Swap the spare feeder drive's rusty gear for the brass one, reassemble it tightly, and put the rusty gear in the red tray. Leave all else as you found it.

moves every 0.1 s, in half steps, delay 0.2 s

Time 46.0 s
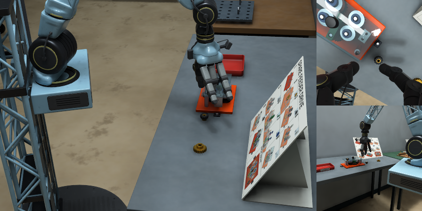C530 R531708643500600500529500404040t500467675i530620661m500531678r470624657e447559647

R513480559502574502500
R511484559502574500500
R514488563500572500500
R514492567500572500500
R515494569500572500500
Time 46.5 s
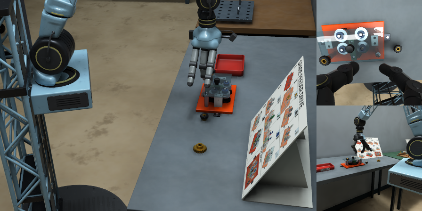C530 R534702658500600500461500408040t500467675i530625657m500531678r470623658e445558656

R516496575502568500500
R517504586502562500500
R517514584500550500500
R514520563500530500500
R507520533
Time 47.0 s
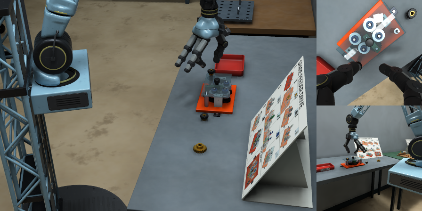C530 R538701678500600500413500450040t500467675i530625657m500531678r470623658e448560666

R502510510502502500500
hold
R500500500
hold
hold
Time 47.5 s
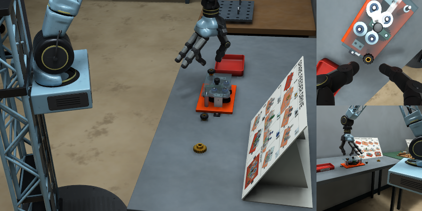C530 R540704687499600500407499462040t500467675i530625657m500531678r470623658e452562671

R500506500500494500500
R500516498500486500500m500499500r500501499
R502528498500476500500t500505499i500497502m500492498r500499500
R504532497500472500500t500502501i500499500m500498501r500502498
R502532498500480500500t500504499i500499501m500494499r500501499
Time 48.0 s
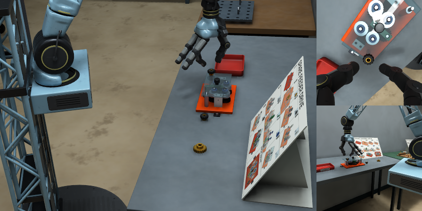C530 R540706687499600500409500458040t500467675i530625657m500531678r470623658e453563671

R500530498t500499501i500502498m500503501r500503497
R498522500r500505496e514506496
R500516500
hold
hold
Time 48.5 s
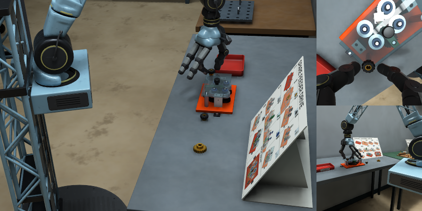C530 R540714687499600500416499445035t500469676i530624657m500528678r470620661e458565670

hold
hold
Rt500502500m500499500r500502498
Rt500506500m500495500
Rt500509500m500492500
R500500500500498500500t500511500m500490500r500502498
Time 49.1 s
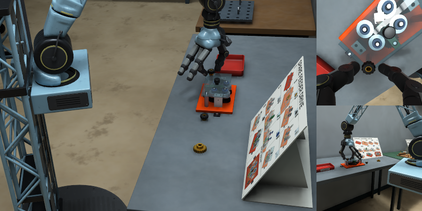C530 R541715686499600500416500446037t500469676i530624657m500529678r470623658e459565670

R500500500500496500500t500501500m500496500
R498500498500492500500t500502499m500499500
R498500498500484500500t500517493i500498502m500477490r500500499
R500500500500474500500t500533485i500496504m500457476r500497502
R500500500500460500500t500543476i500493506m500445461r500494505
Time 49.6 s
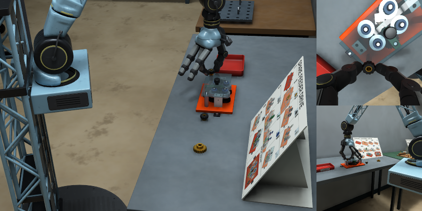C530 R541715686500600500417500444025t500474677i530624657m500523678r470622659e459565670

R500498500500448500500i500492506r500494504
R498498498500440500500i500492506m500445462r500495503
R498498498500436500500i500492506r500496502
R498498498500434500500i500492505
R498498498500440500500i500492505r500503498e504500475
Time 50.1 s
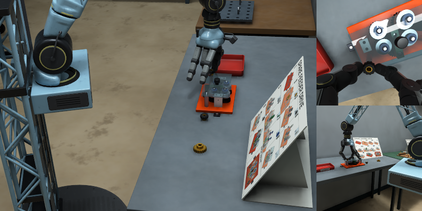C530 R541715687499600500441500419020t500477675i530617663m500520677r470611668e460566667

R497498496500462500500i500492505
Ri500492505r500504497
Ri500492504
Ri500492504
R497498496500496500500t500539479i500493503m500447465
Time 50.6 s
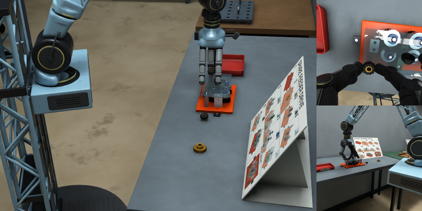C530 R541715687499600500484500401020t500477675i530603672m500520677r470604673e461566663

R497498496500472500500t500534483i500493503m500453472r500504497
R499498496500446500500t500529487i500492503m500459478r500503498
R499498496500422500500t500524490i500492503m500466484r500502499
R499498496500410500500t500519493i500493503m500473489
R499498496500404500500t500514495i500496502m500482493e506504461
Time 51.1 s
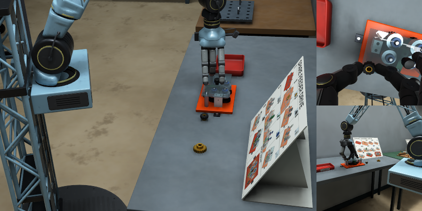C530 R541715687500600500498500400020t500477675i530594676m500520677r470601675e461566661

R499498496500404500500t500510497i500501500m500487496r500503498
R499500496500404500500t500509497i500504498m500489496r500503498
R500500498500402500500t500509497i500505498m500491497r500504497
R500500498500402500500t500508498i500505498m500492498
R499500496500404500500e511510456
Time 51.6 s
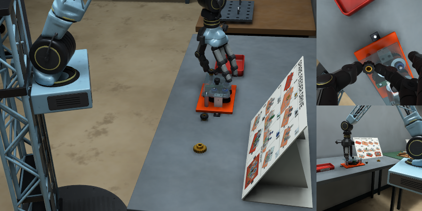C530 R541715687500600499579500438023t500475676i530589678m500521678r470602674e463567653

R501500496500404500500m500492497
R501500496500404502500t500507498i500502499m500492497r500506496
R502500498500404500500t500506498i500504498m500494498r500508495
R502500498500402500500i500506497r500509494e513518453
R502500498498402500500t500507498i500505498m500492498
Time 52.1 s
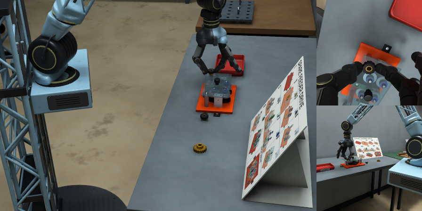C530 R541715687500600500597500523023t500475676i530593677m500522678r470601674e465570642

R504500497498402500500i500501500m500490497r500505497
R502500498500400500500t500508498i500498501m500489497r500503498e514524449
R502500498500400500500i500497502
R502500498500400500500t500507498i500497501m500490497
R502500500500400500500t500506498i500498501m500490497r500499500e518532447
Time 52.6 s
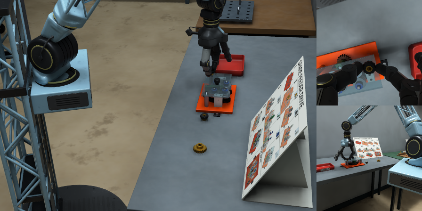C530 R541714687500600500541500591023t500475676i530598675m500522678r470608670e469574630

R502500500500402500500t500505498i500501500m500492497
R502500500500402500500t500504499i500505498m500494498e520536446
R500500500498404500500i500508496r500499500
R500500500500404500500t500506498m500491497r500498501
R500500500500404500500t500507498i500501499m500489497r500496502e518542449
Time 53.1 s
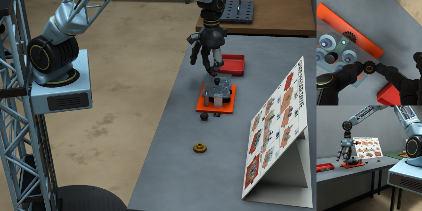C530 R541714687500600500453500588024t500476676i530598675m500523678r470607671e473583617

R500500498500404500500i500496502r500494503
R500500498500406500500i500494503r500493503
R500500500500408500500t500506498i500495503m500490497r500493503e516546459
R500500500500410500500i500497501m500492497r500496502
R500500498500410498500t500505498i500501500m500493498r500500501e517546463
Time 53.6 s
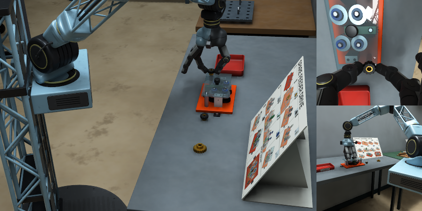C530 R541714687499600500404499527023t500476676i530600674m500523678r470601673e478593604

R498500498500410498500i500504498m500494498r500504498
R500500498500410500500i500506497m500493498r500505497
R500500498498418500500t500507498i500503498m500492498e516544473
R500500498500450500500t500509497i500499500m500490497r500499500
R500500498500482500500i500496502m500489496r500496502
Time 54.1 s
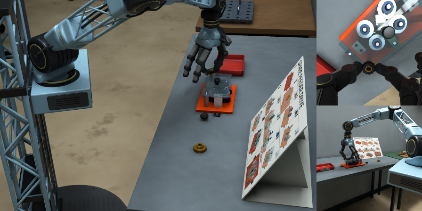C530 R541714687500600500421500438024t500474676i530600674m500522678r470600674e482606595

Ri500495502m500490497r500495503
Ri500496502m500492497r500496502
Rt500506498i500498501m500494498r500498501
R500500500t500502499i500501500m500498499r500501499
R500502500500502500500t500499500i500503499m500501500r500503499
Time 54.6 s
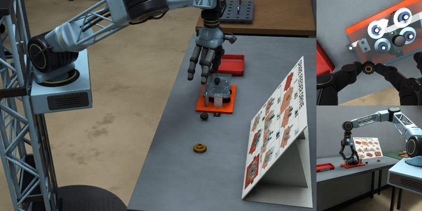C530 R541714687500600500437500422023t500475676i530596675m500521678r470596675e484610592

R500502500500508500500i500502499
R498500500500516500500t500499500
R498500500500536500500t500499500m500501500
R500500502500558500500t500497500m500503500
R500498502500574500500t500495500i500509495m500505500r500508495e488464524
R500498502500584500500i500516491m500505500r500516490
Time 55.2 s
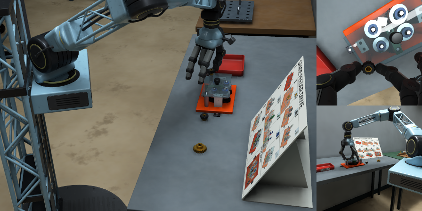C530 R541715686500600500427500432027t500472676i530598675m500523678r470599674e483607594

R500500500500590500500t500498499i500519488r500516490
R500498500500590500500t500500499i500515489r500514491e483456535
R498498500500590500500i500510492r500511492
R500500500502592500500t500501500i500506495r500507494
R500500502500594500500i500504497e482458541
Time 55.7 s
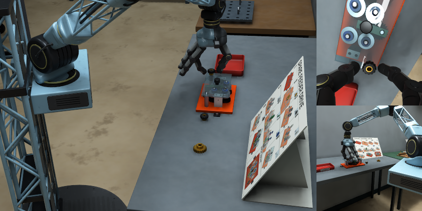C530 R541714687500600499400500502036t500468676i530618663m500528678r470617663e479596602

R500498500500594500500r500502498
R500498500500594500500i500501499r500504496
R500498500500594500500e482464543
R500500500500596500500
R502500500500596500500r500505496
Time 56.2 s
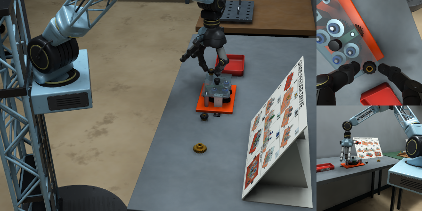C530 R541714687500600500438500578036t500469676i530624657m500528678r470621660e474585614

R500498500500598500500
R500498500502598500500r500503497e485472545
R500500498502598500500
R500500500500598500500
R500500500500596500500e487480545
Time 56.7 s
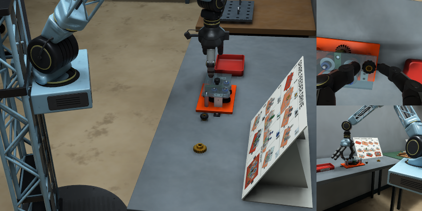C530 R541714687500600500524500597036t500469676i530625657m500528678r470625657e470576627

R500498500500596500500
R500498498500598500500
R500500500500598500500e488486540
R500500500500598500500
R500500498500598500500
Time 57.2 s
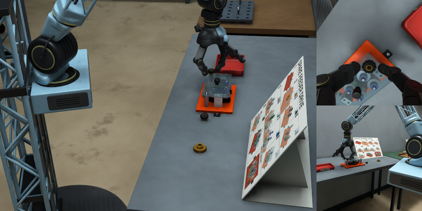C530 R541714687499600500592501540036t500469676i530625657m500528678r470625656e466570640

R500498500500596498500
R498500500500594498500e489490534
R500500498500594500500
R500498498500594500500
R500498502500594500500
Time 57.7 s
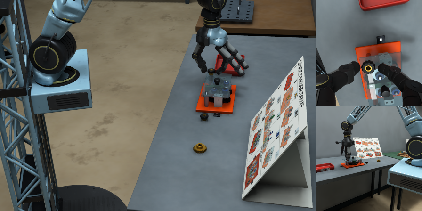C530 R541714687500600500588500452036t500469676i530625657m500528678r470625656e463567650

R498500500500594500500
R500500500500592500500e492496528
R498500500500592500500
R500500498500594500500
R500500500500594500500
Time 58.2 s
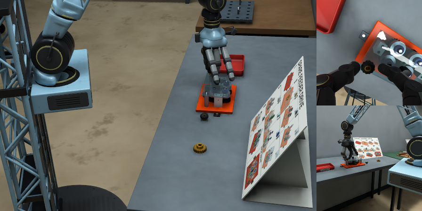C530 R541714686499600500519500402036t500469676i530625657m500529678r470625656e461566659

R500500500500594500500
R498500500500592500500
R498500500500592500500e494498525
R498500500500594500500
R500500500498570500500
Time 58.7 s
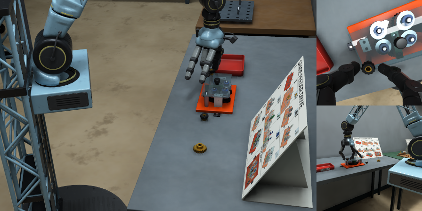C530 R541714686500600500436500423036t500469676i530625657m500529678r470625656e459565667

R500500502498530500500
R500500500500506500500
hold
hold
Rt500504500m500496500
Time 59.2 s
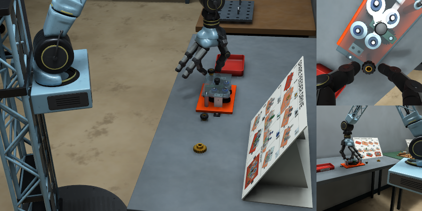C530 R541714687500600500407500462036t500469676i530625657m500529678r470625656e458565672

Rt500505500m500495500
Re498500510
Rt500501500m500499500
R500500500500496500500t500503499i500498501m500495498r500498502
R500500498500494500500t500508497i500493506m500488496r500493506
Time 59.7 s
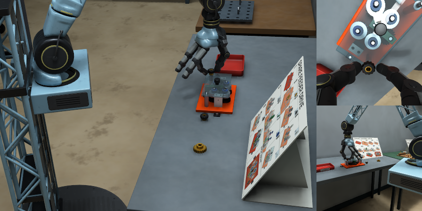C530 R541714686500600500407500462028t500473676i530625657m500524678r470625656e458565672

R500500498500470500500t500513495i500493506m500481493r500493506
R500500500500436500500t500513495i500492506m500482493r500492506
R500498498500414500500t500514495i500492506m500482493r500492506
R500498500500408500500t500514496i500492506r500492506
R500498500500408500500i500492505r500492505
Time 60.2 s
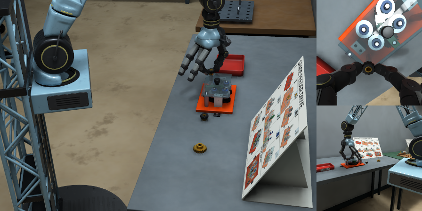C530 R541715686500600500415500447023t500474675i530618662m500521677r470619662e458565671

R500498498500408500500i500492505r500492505
R500498498500408500500i500492505r500492505
R500498498500406500500i500492505r500492505
R500498498500404500500i500492504r500492505
R498498498500404500500e505502465
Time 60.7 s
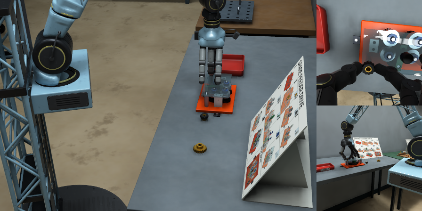C530 R541714686499600500492500400022t500474675i530605671m500520677r470606671e460566664

R498498498500404500500
R500500498500404500500i500497501r500499500
R500500498500404500500
R500498498500404500500e508506460
R499498496500404500500r500498501
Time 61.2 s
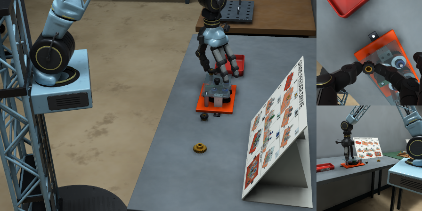C530 R541714687500600500567500426022t500475675i530597675m500521677r470598676e462567656

R499500496500404500500
R500498498500404500500
R500498498500402500500
R499500496500402500500e511514454
R501500496500404500500
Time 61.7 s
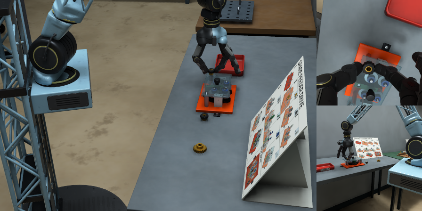C530 R541714687500600500599500515022t500475675i530595676m500521677r470596676e464568647

R501498496500404500500
R502498498498404500500
R502500498498404500500e515520451
R502500498500404500500
R502498498500404500500
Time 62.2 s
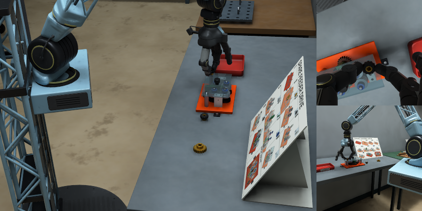C530 R541714687500600500549500587022t500475675i530595676m500521677r470596676e467572636

R502500498500408500500e518530445
R502500500500414500500e519536438
R502498498500412500500
R502500500500408500500
R502500500500404500500e520538448
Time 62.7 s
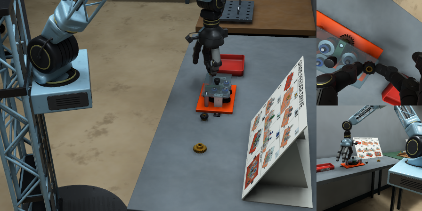C530 R541714687500600500465500594022t500476675i530595676m500522677r470596676e472580621

R500500500500404500500
R500500500500404500500
R500500500500406500500e517546455
R500500500500408500500
R500500500500408500500e518546459
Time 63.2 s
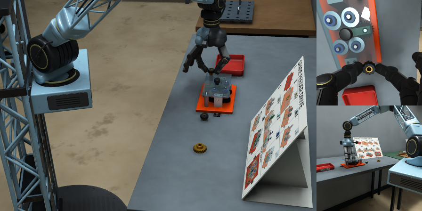C530 R541714687499600500405500532022t500476675i530595676m500522677r470596676e476589608

R500500500500408498500
R500500500500408500500e517546463
R498500500500410500500
R500500500500422500500e514542472
R498498500500456500500
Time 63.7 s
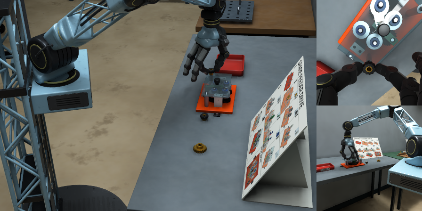C530 R541714687500600500410500457022t500476675i530595676m500522677r470596676e481602597

hold
R498500500
hold
Rt500508497m500487496
Rt500502499m500497499
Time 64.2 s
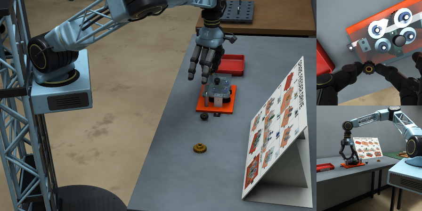C530 R541714687500600500438500422022t500476675i530595676m500521677r470596676e483608594

R498500500500502500500t500499500m500501500
R500500500500508500500
R500500500500518500500m500501500
R500500500500540500500t500499500m500501500
R498500500500562500500t500497500m500503500e489470520
R498498500500578500500t500496500
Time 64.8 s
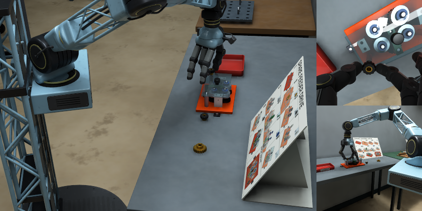C530 R541714687499600500430500429026t500474676i530595676m500524677r470596676e483606594

R500498500500586500500
R500498500500590500500i500505497r500505497e485456535
R500500500500590500500i500516491m500501500r500516491
R500500500500592500500i500517491m500502501r500520488
R500498502500594500500i500521487r500516490e482458543
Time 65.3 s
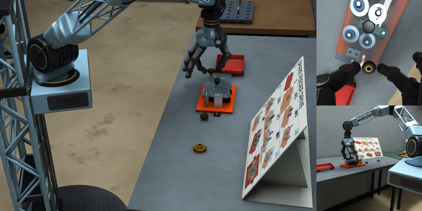C530 R541714687499600500400499497033t500470676i530597675m500526677r470598675e479596602

R500498502500594500500i500515489r500513490
R500500498500594500500i500510492r500509492
R500498500500594500500r500507494e483464545
R500498500500594500500
R502500500500596500500i500505496
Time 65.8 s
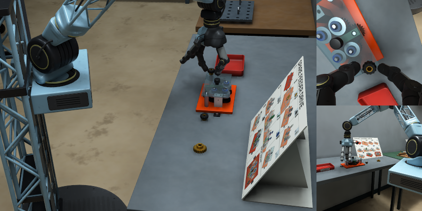C530 R541714687500600500434500575035t500470676i530620661m500528678r470622659e474584614

R502500500500598500500
R500498500500598500500i500502498e483472547
R500498498500598500500
R500500500500598500500
R500500502500598500500e487478545
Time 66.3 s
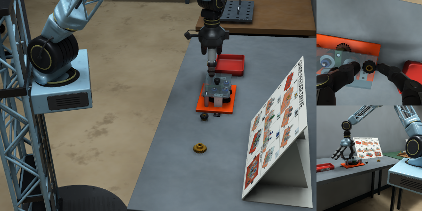C530 R541714687499600500518501598035t500470676i530625657m500528678r470625657e470576627

R500500500500598500500
R500498498500598498500
R500498500500598498500
R500498500502598500500e487488534
R500500498502598500500
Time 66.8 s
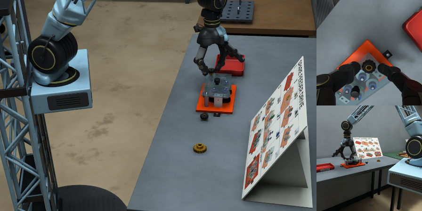C530 R541714687500600499590500544035t500470676i530624657m500528678r470625657e466570640

R500500498500596500500
R498500502500594500500
R500500500500592500500e492492530
R499500496500594500500
R498500498500594500500
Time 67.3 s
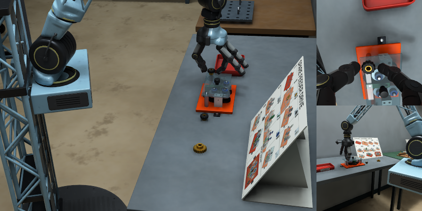C530 R541714687500600500594500465035t500470676i530624657m500528678r470625657e463567650

R498500502500594500500
R500498500500594500500
R500498498500594500500
R500500500500594500500e492498526
R498500500500594500500
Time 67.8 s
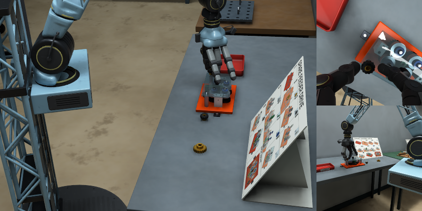C530 R541714686499600500532500405035t500470676i530624657m500528678r470625657e461566659

R500500500500592500500
R498500500500592500500
R498500500498594500500
R500500500498594500500
R500500502500592500500e496500525
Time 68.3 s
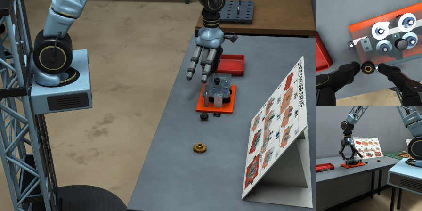C530 R541714686500600500440500420035t500470676i530624657m500528678r470625657e459565667

R500500500500566500500
R500500498500530500500
hold
hold
Rm500499500
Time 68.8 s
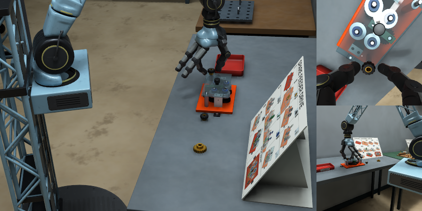C530 R541714686500600500406500465035t500470676i530624657m500528678r470625657e457565673

R500500502500498500500t500504500m500495500e500500510
Rt500505500e498500514
R500500500500498500500m500495500
R500500498500496500500t500501500m500499500
R500500498500488500500t500504499i500498502m500492498r500498502
R500500500500456500500t500509497i500494505m500485494r500494505
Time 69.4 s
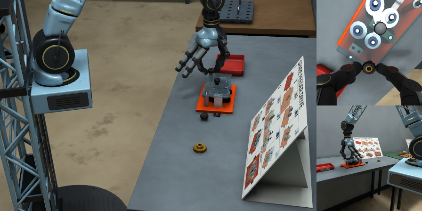C530 R541714687500600500407500464027t500473676i530624657m500524678r470625657e457565675

R500500500500424500500t500514495i500493506m500478491r500493506
R500498500500410500500i500492506r500492506
R500498500500408500500t500514495i500492506r500492506
R500498500500408500500i500492506r500492506
R500498500500408500500i500492505r500492505
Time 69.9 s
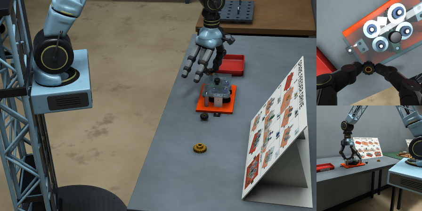C530 R541714686500600500434500425023t500474675i530618663m500521677r470618663e458565671

R500498500500408500500i500492505r500492505
R500498500500406500500i500492505r500492505
R500498498500406500500i500492505r500492505
R500498498500406500500e505502465
R500498498500406500500
